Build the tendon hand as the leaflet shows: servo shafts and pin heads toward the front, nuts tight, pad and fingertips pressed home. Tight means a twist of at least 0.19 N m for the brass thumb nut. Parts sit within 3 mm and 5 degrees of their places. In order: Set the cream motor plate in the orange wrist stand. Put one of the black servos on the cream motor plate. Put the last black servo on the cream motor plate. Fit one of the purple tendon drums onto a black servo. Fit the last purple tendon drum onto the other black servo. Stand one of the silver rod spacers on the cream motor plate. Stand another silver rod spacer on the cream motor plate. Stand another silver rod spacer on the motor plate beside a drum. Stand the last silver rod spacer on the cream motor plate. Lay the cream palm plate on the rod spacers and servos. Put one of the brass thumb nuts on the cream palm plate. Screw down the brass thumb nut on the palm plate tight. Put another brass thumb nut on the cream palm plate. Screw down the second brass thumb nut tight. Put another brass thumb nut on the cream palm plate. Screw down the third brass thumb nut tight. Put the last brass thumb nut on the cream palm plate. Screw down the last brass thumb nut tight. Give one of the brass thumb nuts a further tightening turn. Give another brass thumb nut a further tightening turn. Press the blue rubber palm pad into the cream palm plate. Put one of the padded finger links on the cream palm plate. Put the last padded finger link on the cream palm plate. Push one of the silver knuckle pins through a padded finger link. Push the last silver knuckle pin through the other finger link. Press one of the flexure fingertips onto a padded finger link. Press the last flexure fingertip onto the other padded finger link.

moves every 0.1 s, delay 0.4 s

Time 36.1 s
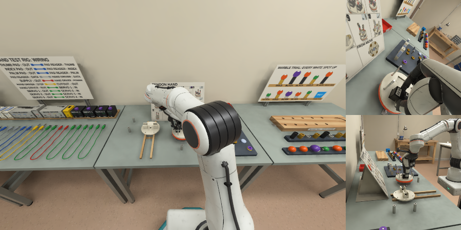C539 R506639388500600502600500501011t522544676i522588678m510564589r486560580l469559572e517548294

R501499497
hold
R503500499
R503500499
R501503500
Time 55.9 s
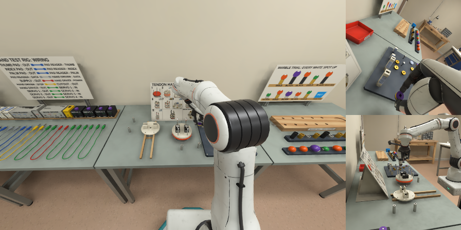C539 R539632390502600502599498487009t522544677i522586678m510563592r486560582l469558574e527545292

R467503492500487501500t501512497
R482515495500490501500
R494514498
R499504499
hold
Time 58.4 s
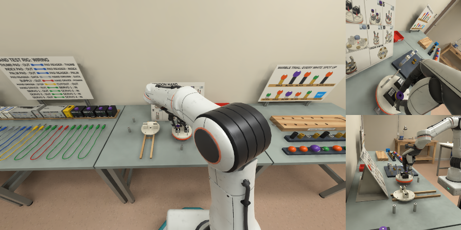C539 R506633386501600502596498528010t522544677i522586678m509563591r486560582l469558574e521542283

Rt502505499i501496499
Rt500502500i500499500
Rt500499500i500501500m500500499
Rt500499500
Rt500498500i500501500
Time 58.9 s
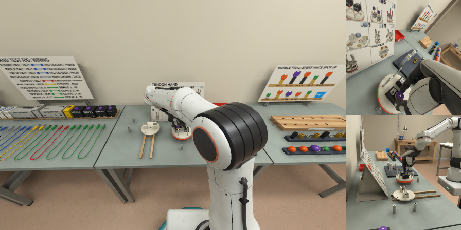C539 R506635386501600502596498529010t522544677i522587678m509563592r486560582l469558574e521543284

Rt500497500i500502500
Rt500494500i499506500m500500502r500499502l500499502
Rt500497500m500500503r500500504l500500504
Rm500499510r500500505l500499505
Rr499500505l501500504
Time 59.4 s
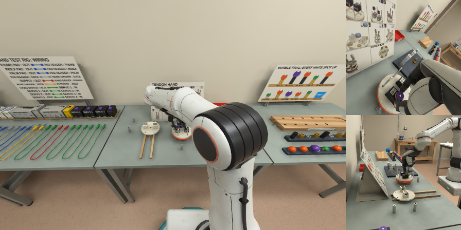C539 R506635386501600502596498529012t521542677i522588678m509563591r486560582l469558574e521543284

Rm499501506
Rm499500503r500500503l501500502
Rm500500503r500500503l500500502
Rm500500503l500500502
Rm500500503r500499502l500500502
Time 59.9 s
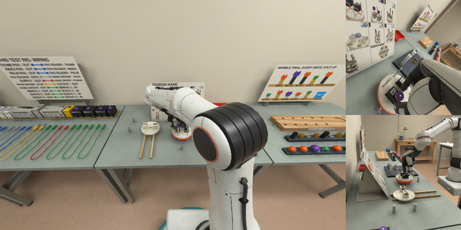C539 R506635386501600502596498529019t521538677i521595679m509562601r486560588l469557580e521543284

R501496499t500499499i500501499
R501482499r500499501l501499501
R502467499i500501500r500499501l501499501
R513461497500501500500t500499500r500499501
R526464495r500499501l501499501
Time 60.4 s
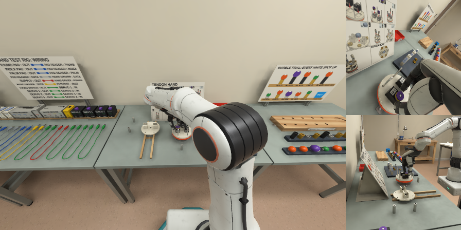C539 R506635386501600502596498528019t521538677i522595678m509562605r486559592l469557583e521543284

R540477489500501501500r500499501
R549493484500501500500
R552505484500501500500
R550509486500502500500
R550511485
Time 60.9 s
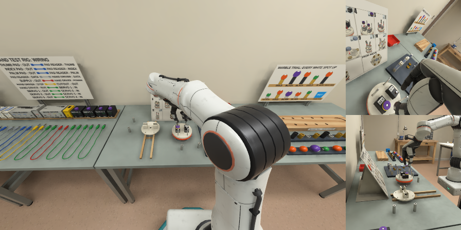C539 R513619384501600503596498528021t521537676i522596678m509562606r486558593l470555584e524541279

R551512485
R550512486500501499500
R549513488
R548513488500502498500
R548513487
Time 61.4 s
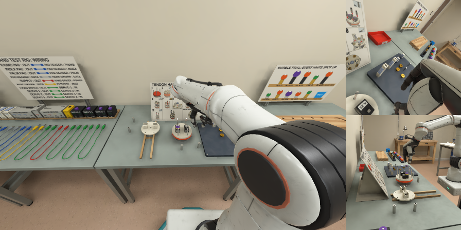C539 R540622376499600502597500526021t521537676i522596678m509562606r486557594l470555585e533537266

R549514485500502499500
R549514484
R550513484
R549512486
R550512486500502498500
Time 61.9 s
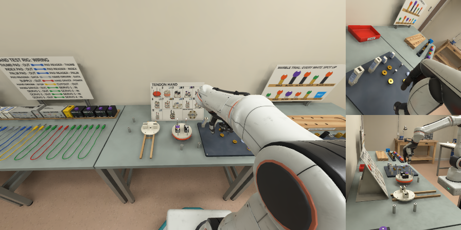C539 R566630369499600502597500524021t521537676i522596678m509562606r486557594l470555585e535537259

R549513486
R549513486501502499500
R547512487
R542510490
R534508492500501498500
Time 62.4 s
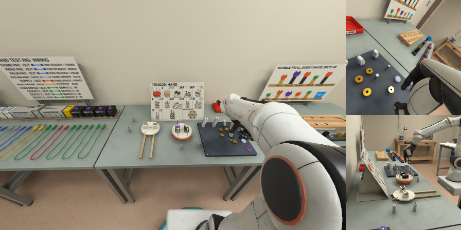C539 R593637360499600501598501522021t521537676i522596678m509562606r486557594l470555585e536537257

R519505495
hold
hold
hold
hold
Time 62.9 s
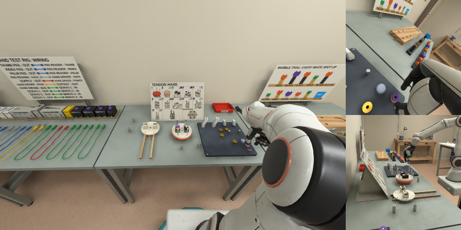C539 R615643354498600502598501521021t521537676i522596678m509562606r486557594l470555585e539537261

hold
R500500501
hold
hold
hold
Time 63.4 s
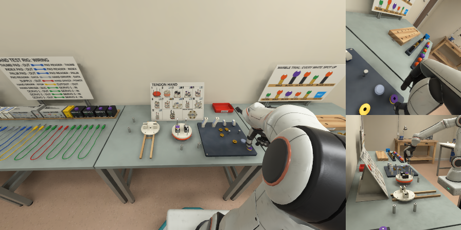C539 R615643354500600502598500520021t521537676i522596678m509562606r486557594l470555585e539537262

R499509500500502500500
R498518501500503500500
R498520501500502500500
R498515501
R499508500
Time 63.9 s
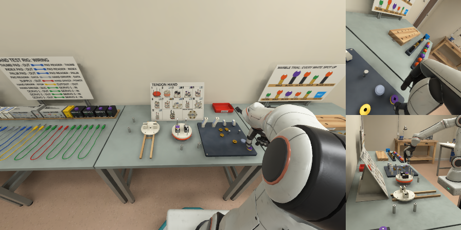C539 R615643355500600502598500520021t521537676i522596678m509562606r486557594l470555585e539537262

hold
R500500499
Rt500502500i499497500
Rt500504500i499495500
Rt500504500i500494500
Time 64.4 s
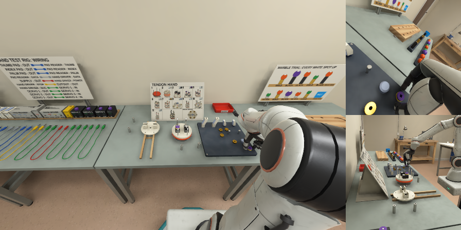C539 R614651355500600502598500517021t521537676i522596678m509562606r486557594l470555585e541537266

Rt500504500i501493499
Rt500503500i501493499
Rt500503500i500494500
Rt500499500i500501500
Rt500503499i500498499m500500499r500500499l500500499
Rt501508498i501493498m500500496r500500496l500501497
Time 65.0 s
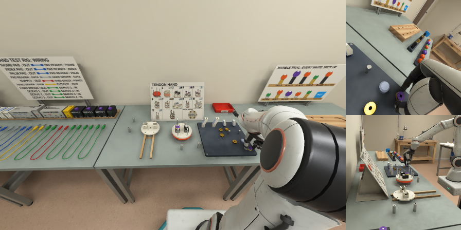C539 R614651355500600502598500517012t521542676i522589678m509562605r486557594l470555585e541537266

Rt501512497i501489497m500499495l501501496
Rm500500495r500500496l501501496
Rt501512497i502489497m500500495r500500496l501501496
R500498500m500500496r500500496
R499493500m500500496r500501496l500501497
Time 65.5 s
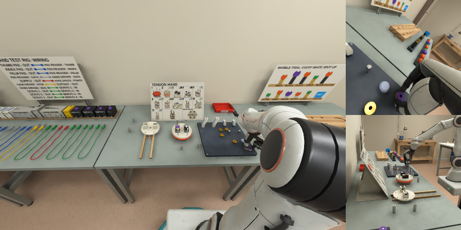C539 R614651355500600502598500517010t521543676i522586678m509562604r486557592l470555583e541537266

R499488500m500500496r500501496l500501497
R500484500
R500484501m500500496r500501496l500501497
R500490501
R500496500m500501496r499501497l500501497
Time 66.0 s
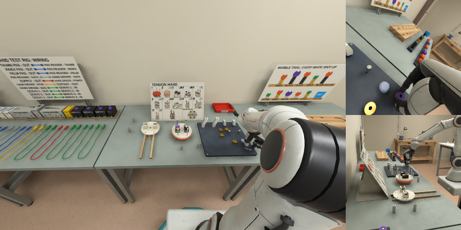C539 R614649355500600502598500517009t522543676i523586678m509562596r486558585l470557577e540537265

Rr499502498
hold
R497499500
R482497505500501500500
R465494510500502500500
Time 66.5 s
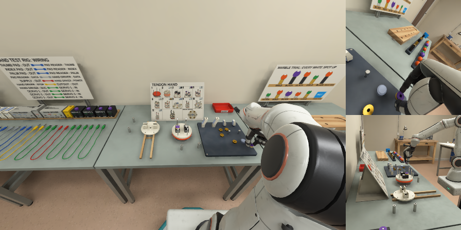C539 R614644356500600502598500517009t522544676i523586678m509563591r486559580l469559573e540537263

R453492514500502499500
R448491515500502500500
R446491515500502501500
R446490515500502501500
R448491515499502501500
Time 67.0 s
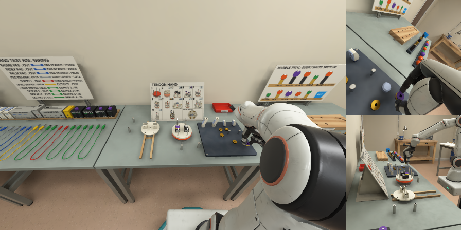C539 R604642359501600502599499515010t522544676i523586678m509563590r486560579l469559572e538537262

R447491516
R448492517499501501500
R448493518500502501500
R447493518500502502500
R447492517500502502500
